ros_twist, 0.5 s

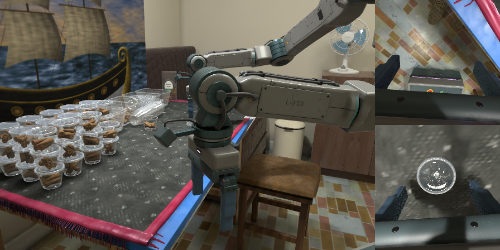R 449 -663 52, 0 0 -100, -70 -72 0, 92. L 707 33 72, 0 0 -100, 0 -100 0, 110. Camera 912 452 364, -34 -89 -29, -93 36 0

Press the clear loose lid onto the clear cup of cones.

right_twist: {linear: {x: 0.002, y: -0.001, z: -0.065}, angular: {x: 0.00, y: 0.02, z: 0.00}}
right_gripper: {position: 0.086}
left_twist: {linear: {x: 0.000, y: 0.000, z: 0.000}, angular: {x: 0.00, y: 0.00, z: 0.00}}
left_gripper: {position: 0.110}
